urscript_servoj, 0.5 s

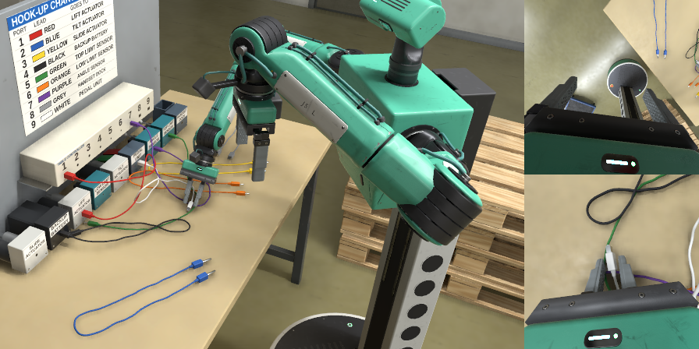R joints 76 70 -119 110 69 -21 -19, 498 -328 825, 34 40 -85, 89 -43 15, 23. L joints 131 52 -94 95 119 -115 49, 505 318 1404, 0 0 -100, 0 -100 0, 110. Torso joints 719. Base. Camera 752 1182 1968, -25 -79 -56, -96 25 8
servoj([1.3217, 1.2148, -2.0705, 1.9116, 1.2050, -0.3712, -0.3320]) # right
rq_move(202) # right
servoj([2.2783, 0.9152, -1.6367, 1.6612, 2.0745, -2.0098, 0.8470]) # left
rq_move(0) # left
set_torso([0.719])
set_base([0.000, 0.000, 0.0000])

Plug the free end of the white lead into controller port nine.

servoj([1.3365, 1.2285, -2.0641, 1.9326, 1.2003, -0.3947, -0.3261]) # right
rq_move(255) # right
set_base([0.000, 0.000, 0.0006])
